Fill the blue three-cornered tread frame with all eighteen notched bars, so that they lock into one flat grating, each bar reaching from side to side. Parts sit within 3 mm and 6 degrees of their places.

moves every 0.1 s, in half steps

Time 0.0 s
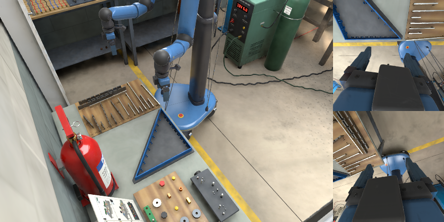C550 R410732577500600500467500595094e463687635 L490733479500600500467500595094e521698549

R500500500500500500460
R498500506500500500460
R494500513500502500460
R485500535500504500500
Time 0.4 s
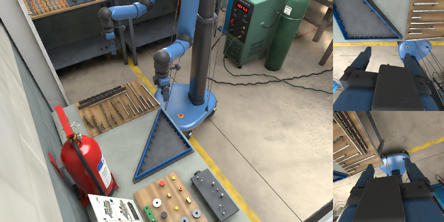C550 R409732579500600500468500595081e463688636 L490733479500600500467500595094e521698549

R474498565500508500460
R464498592500512500460
R459500609500514500460
R461502618500514500468
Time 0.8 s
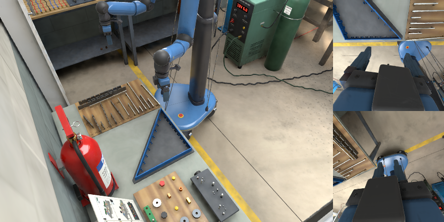C550 R401732600500600500477500597024e463691646 L490733479500600500467500595094e521698549

R463502616500514500500
R468502616502514501500
R472500617502514501500
R474500615502514501500
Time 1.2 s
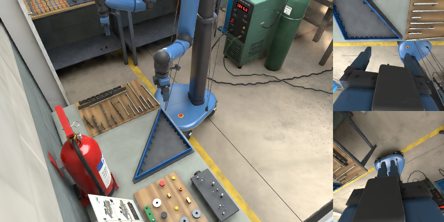C550 R394732626500600500488500599013e465694656 L490733479500600500467500595094e521698549

R478500617502516501500
R482500616502516501500
R488500617500514500500
R495498615500514500500
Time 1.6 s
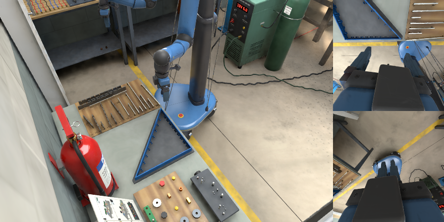C550 R391732651500600499499501600013e466696665 L490733479500600500467500595094e521698549

R499500616502514499500
R501500615502514499500
R504500614502516501500
R508500613502516501500
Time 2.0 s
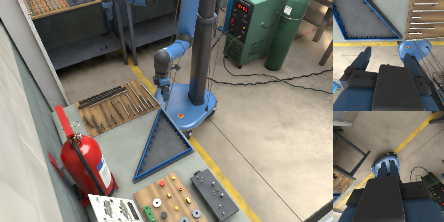C550 R392732677500600499511500599013e468697672 L490733479500600500467500595094e521698549

R513500612502514501500
R517500611502514501500
R521500611502514501500
R527498612500514500500
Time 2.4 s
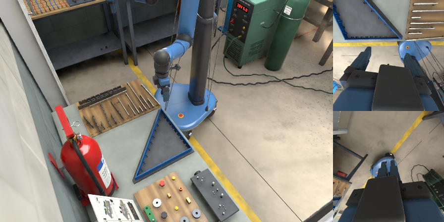C550 R396732701500600499522501598013e469697678 L490733479500600500467500595094e521698549

R531498614500516500500
R535500615502516499500
R540500612502514499500
R546498612502514501500
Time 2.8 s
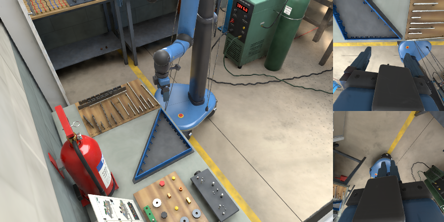C550 R404732726500600499533501595013e469696685 L490733479500600500467500595094e521698549

R550500611502516501500
R554500612502516499500
R557498611501514498500
R559500609500514500500
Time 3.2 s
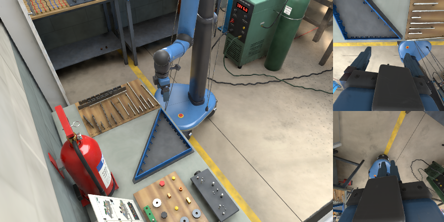C550 R415732748500600499542501591013e470694694 L490733479500600500467500595094e521698549

R561504610502514501500
R559510597502512499500
R550516577502510499500
R533520551502508501500
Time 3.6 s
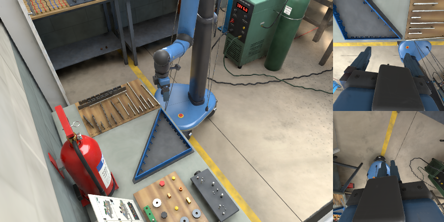C550 R428734769500600499550500586013e472691704 L490733480500600500467500595094e521698549

R516526524
R505522506
R500514500
R498506499
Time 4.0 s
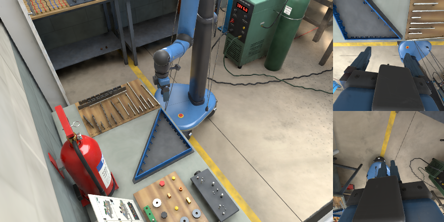C550 R430739772500600500552500586013e473691705 L490733479500600500467500595094e521698549

R500502500
hold
hold
hold
B501501503
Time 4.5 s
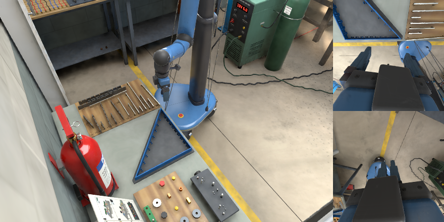C550 R430739772500600500552500586013e473691705 L490733480500600500467500595094e521698549

B502505509
B504509518
B507514527
B510519536
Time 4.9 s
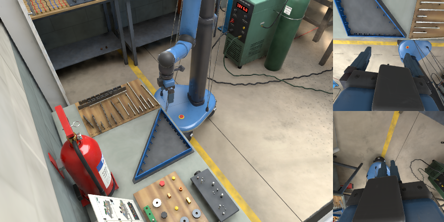C550 R424740765500600500548500588013e468691698 L496733476500600500464500593094e524698545

B511523544
B512527551
B514530558
B515533564
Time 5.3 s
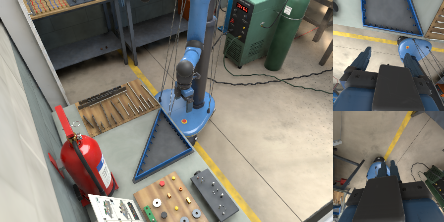C550 R401740731500600500533500594013e457691674 L520733457500600500449500586094e536698532

B516536570
B517539574
B517540577
B517541578
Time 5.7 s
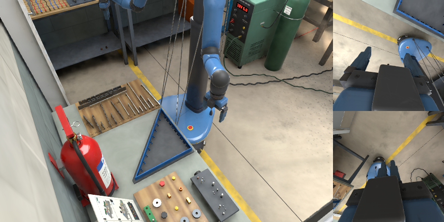C550 R380740681500600500511500599013e447691639 L557733441500600500431500572094e556698517

B518542580
R501498502500500500500 B519542580
B518541579
B517540577
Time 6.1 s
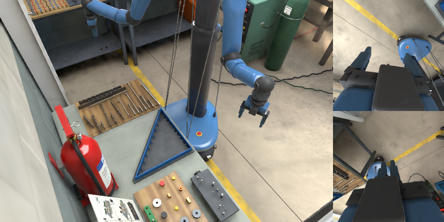C550 R371739623500600500487500599013e446691598 L601733433500600500415500553094e581698507

R502500501 B517539574
B516536570
B515534565
B514530558
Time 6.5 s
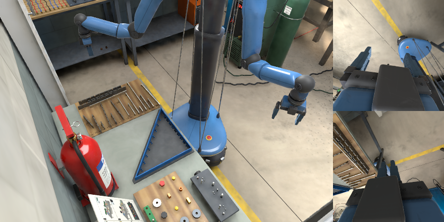C550 R375739570500600500466500594013e453691562 L641734435500600500406500534094e605698503

B513527552
B511523545
B509519537
B507514528
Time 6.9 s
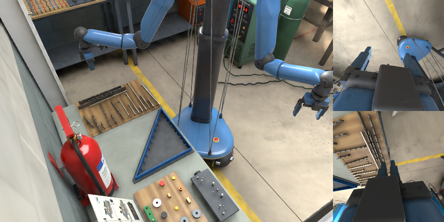C550 R384739537500600500453500588013e462691540 L666734441500600500402500520094e621698503

B505509519
L497496503 B503505511
hold
hold
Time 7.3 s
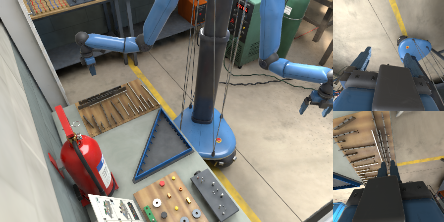C550 R387739529500600500449500586013e465691535 L673733443500600500401500516094e625698503

hold
hold
hold
hold
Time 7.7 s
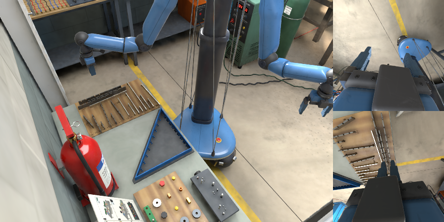C550 R386739529500600500449500586013e465691535 L672733443500600500401500516094e625698503

R500502500 L500504500
R500514500e500514500 L500512500e500514500
R499528502e500530500 L499526502e500530500
R500540500e500540500 L500540500e500540500
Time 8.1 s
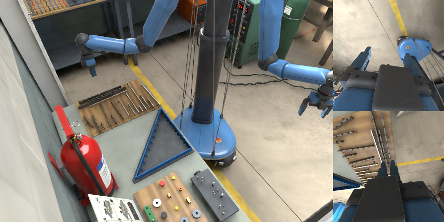C550 R386743529500600500449500586013e465694535 L672737443500600500401500516094e625701503

R500550500e500542500 L500550500e499542502
R500550500e500542500 L500550500e499542502
R500544500e500542500 L500546500e499542502
R500540500e500542500 L500540500e500540500
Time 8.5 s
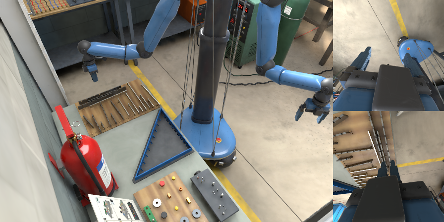C550 R386753529500600500449500586013e465704535 L672747443500600500401500516094e625711504

R500538500e500540500 L500538500e500540500
R500538500e500540500 L500538500e500540500
R500540500e500540500 L500540500e500540500
R500538500e500540500 L500538500e500540500
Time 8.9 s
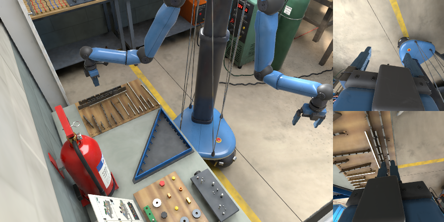C550 R386762529500600500449500586013e465713535 L672756443500600500401500516094e625720504

R500538500e500540500 L500538500e500540500
R500534500e500540500 L500534500e501540498
R500522500e498536499 L500522500e503536497
R500508500 L500508500
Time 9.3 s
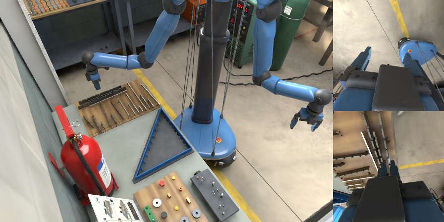C550 R386769529500600500449500586013e465721535 L672763443500600500401500516094e625728503

hold
hold
hold
hold
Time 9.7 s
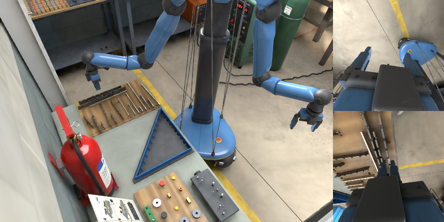C550 R386770529500600500449500586013e465721535 L672763443500600500401500516094e625729503

R502502501
R504502501
R506506500
R506512500
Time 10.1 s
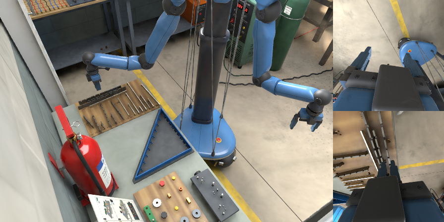C550 R387771529500600500449500586013e466722535 L672764443500600500401500516094e625729503

R504514499
R502514501
R500512500
R500508500
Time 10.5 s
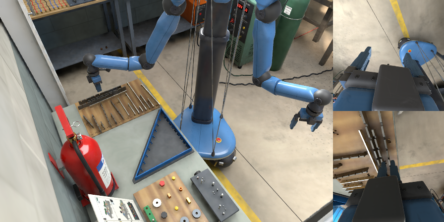C550 R387773529500600500449500586013e467722535 L672764443500600500401500516094e625729503

hold
hold
hold
R500504500
R499510502
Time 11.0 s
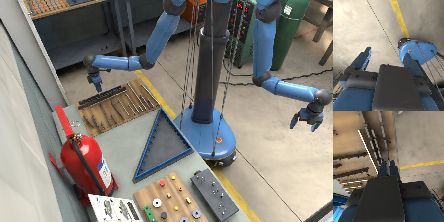C550 R387774529500600500449500586013e467722535 L672764443500600500401500516094e625729503

R499522502
R499532502
R500534500
R500530500
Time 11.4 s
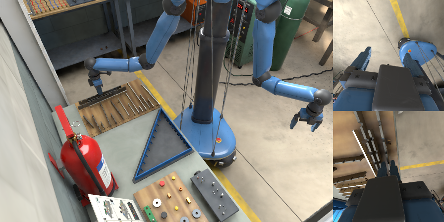C550 R387781529500600500449500586013e467722535 L672764443500600500401500516094e625729503

R500522500
R500512500
hold
hold
R500500500500502500487
